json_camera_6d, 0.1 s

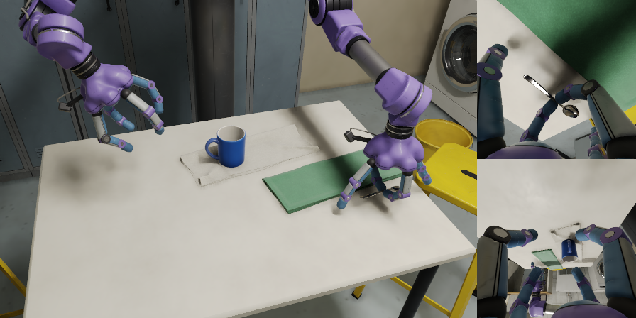R -234 -79 1019, 49 63 61, 49 -77 40, 104, tips 0 -62 178, 62 0 179, 0 62 179, -62 0 179. L 371 87 1066, 2 82 57, -33 -54 78, 1, tips 0 10 163, 122 0 174, 0 -11 163, -132 0 169. Camera 769, 1 -78 -63
{"right": {"position": [-0.234, -0.079, 1.019], "rotation": [-0.720, -0.107, 0.685, 0.494, -0.772, 0.399], "gripper": 0.104, "thumb": [0.000, -0.062, 0.178], "index": [0.062, 0.000, 0.179], "middle": [0.000, 0.062, 0.179], "ring": [-0.062, 0.000, 0.179]}, "left": {"position": [0.371, 0.087, 1.066], "rotation": [-0.943, 0.203, -0.263, -0.331, -0.537, 0.775], "gripper": 0.001, "thumb": [0.000, 0.010, 0.163], "index": [0.122, 0.000, 0.174], "middle": [0.000, -0.011, 0.163], "ring": [-0.132, 0.000, 0.169]}}

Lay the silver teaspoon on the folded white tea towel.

{"right": {"position": [-0.234, -0.079, 1.019], "rotation": [-0.721, -0.107, 0.685, 0.494, -0.772, 0.399], "gripper": 0.105, "thumb": [0.000, -0.062, 0.178], "index": [0.062, 0.000, 0.179], "middle": [0.000, 0.062, 0.179], "ring": [-0.062, 0.000, 0.179]}, "left": {"position": [0.371, 0.082, 1.061], "rotation": [-0.943, 0.202, -0.263, -0.331, -0.539, 0.774], "gripper": 0.000, "thumb": [0.000, 0.007, 0.161], "index": [0.122, 0.000, 0.174], "middle": [0.000, -0.006, 0.159], "ring": [-0.132, 0.000, 0.169]}}
